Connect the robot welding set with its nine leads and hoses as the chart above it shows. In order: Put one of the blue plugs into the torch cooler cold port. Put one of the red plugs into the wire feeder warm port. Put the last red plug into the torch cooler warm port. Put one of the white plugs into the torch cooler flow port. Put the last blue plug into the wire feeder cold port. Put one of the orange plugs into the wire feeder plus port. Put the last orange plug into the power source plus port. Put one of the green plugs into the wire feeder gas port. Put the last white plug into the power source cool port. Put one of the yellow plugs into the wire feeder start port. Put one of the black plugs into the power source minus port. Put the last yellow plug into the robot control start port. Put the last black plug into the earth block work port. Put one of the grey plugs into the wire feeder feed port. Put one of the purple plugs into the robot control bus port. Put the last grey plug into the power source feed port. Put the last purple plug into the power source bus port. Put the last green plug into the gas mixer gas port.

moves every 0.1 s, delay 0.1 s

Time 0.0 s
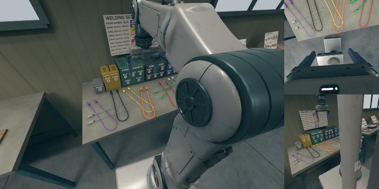C543 R500567357500600500596500528110e523522273

hold
B500500498
B500500493
B501500485
B502500477
B502500470
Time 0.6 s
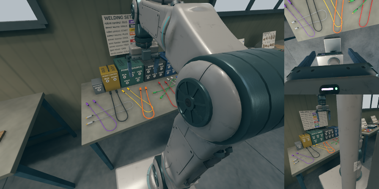C543 R500567357500600500596500528110e523522274

B502500463
R501500500 B503500456
B504500450
B504500445
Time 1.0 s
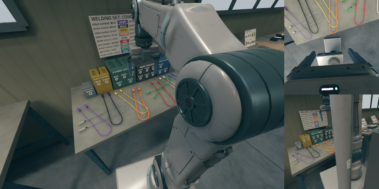C543 R500567357500600500596500528110e523522274

B504500439
B504500434
R501500500 B505500428
B505500424
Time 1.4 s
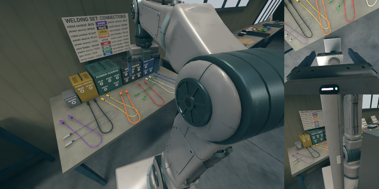C543 R500567357500600500596500528110e523522274

B505500420
B505500417
B506499414
B506499412
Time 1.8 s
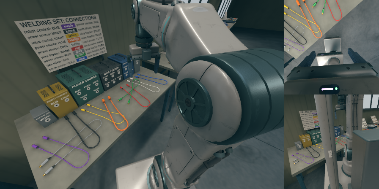C543 R500567357500600500596500528110e523522273

B506499411
B506499411
B506499410
B506500411
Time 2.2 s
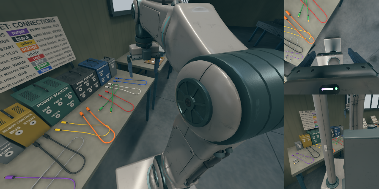C543 R500567357500600500596500528110e523522274

B506500412
B506500414
B506500415
B506500418
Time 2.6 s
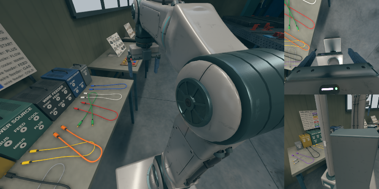C543 R500567357500600500596500528110e523522273

B505500422
B505500427
B504500432
B504500437
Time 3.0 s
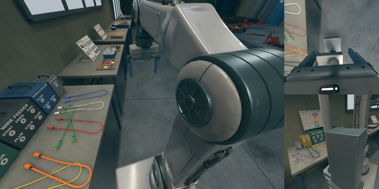C543 R500567357500600500596500528110e523522273

B504500443
B504500449
B503500455
B503500461
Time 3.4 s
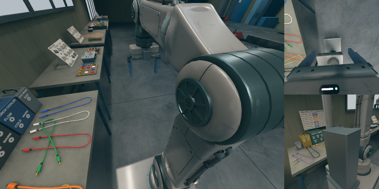C543 R500567357500600500596500528110e523522273

B502500469
R499500500 B502500476
B501500484
B501500491
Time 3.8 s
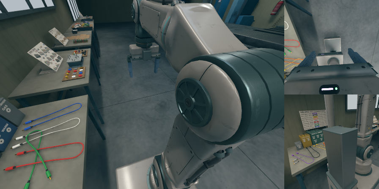C543 R500567357500600500596500528110e523522273

R499500500 B501500498
B502500505
B504500513
B506500522
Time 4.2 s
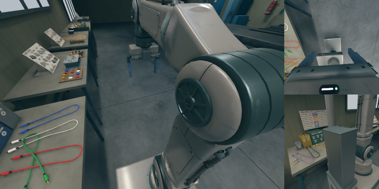C543 R500567357500600500596500528110e523522273

B509500529
B511500535
B514500541
B515501547
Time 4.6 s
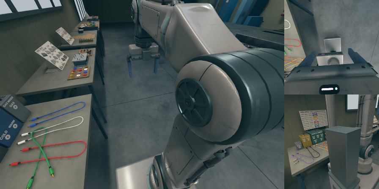C543 R499567357500600500596500528110e523522274

R499500500 B517501553
B519501558
B521501562
B523501568
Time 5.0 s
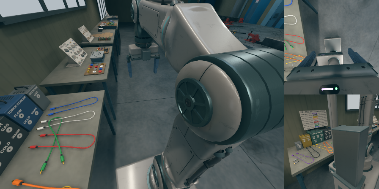C543 R499567357500600500596500528110e523522274

B524502573
B526502577
B526502579
B527502581
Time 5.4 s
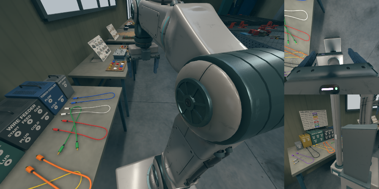C543 R499567357500600500596500528110e523522274

B528502585
B529502587
R499500500 B529503588
B529503589
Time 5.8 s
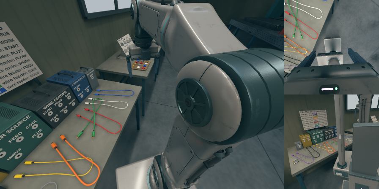C543 R499567357500600500596500528110e523522273

B530503588
B530503586
B529503586
B528503584
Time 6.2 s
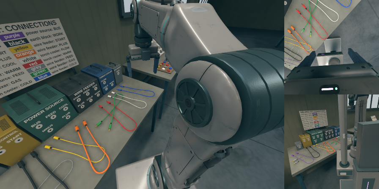C543 R499567357500600500596500528110e522522274

B527502581
B526502578
B525502576
B524502574
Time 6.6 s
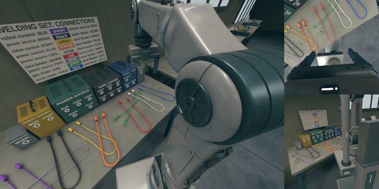C543 R499567357500600500596500528110e523522273

B523502568
B521502563
R501500500 B519502558
B517502553
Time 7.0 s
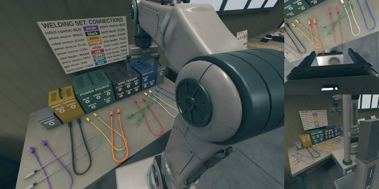C543 R499567357500600500596500528110e523522273

B515501546
B513501540
B511501534
B509501529
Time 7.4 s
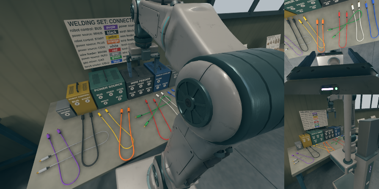C543 R499567357500600500596500528110e523522273

B507501521
R501499500 B505501514
hold
R501500500
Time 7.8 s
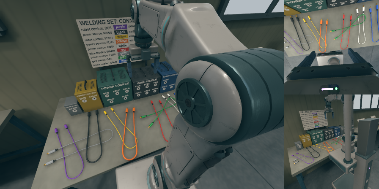C543 R499567357500600500596500528110e523522273

hold
hold
hold
R508509507501499500460 B500500500
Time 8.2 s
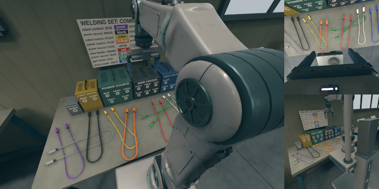C543 R500567357500600500596500528110e523522273

R517519516503498501460
R525528524504497502460
R529532528505497502460
R532535529506497502500
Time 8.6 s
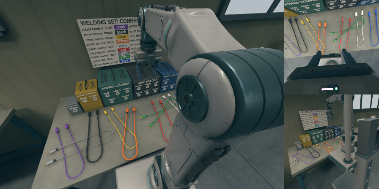C543 R505573363499600503595500531068e523522275

R533536530507497502500
R533537530507497502500
R533537531506496502500
R533536531506496502500
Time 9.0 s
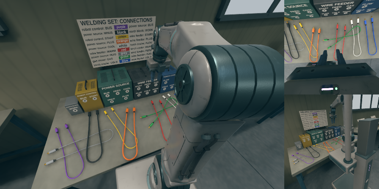C543 R519588375495599511594501535029e524523280

R533536531506497502500
R533536530506497502500
R533536531506497502500
R532536531507496502500
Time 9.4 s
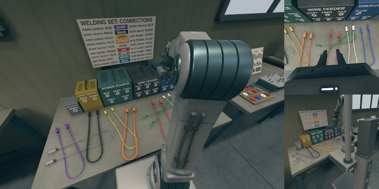C543 R533604387491598519592501539029e525524292

R532536531507496502500
R532536530506497503500
R533536531506497503500
R533536531506496503500
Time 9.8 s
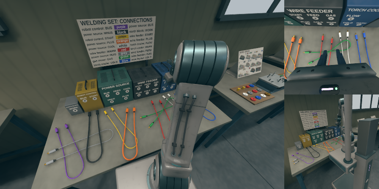C543 R546619400487596526590500544029e529529307

R532535531506496503500
R532536531506497503500
R532536531506497503500
R532536531506497503500
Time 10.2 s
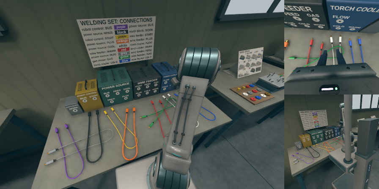C543 R560634412481593532587501549029e539538322

R532535531506497503500
R530534530506497503500
R528531527506497503500
R522524521505497503500
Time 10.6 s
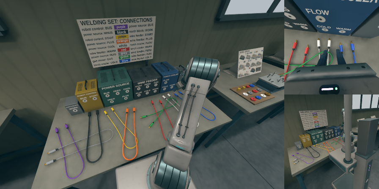C543 R573649424476589538585500553029e553551334

R515516515
R507508508502499501500
hold
hold
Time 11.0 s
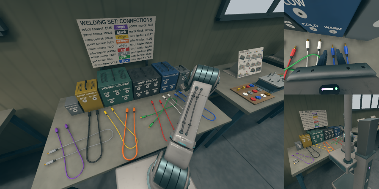C543 R580657431472587541583500555029e561560339

hold
R500510502500499500500
R501521504500498500500
R502526503
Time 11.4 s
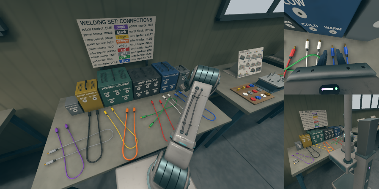C543 R580658431472587542583500556029e561561340

R501523502
R500519500
R500517500
R500511500
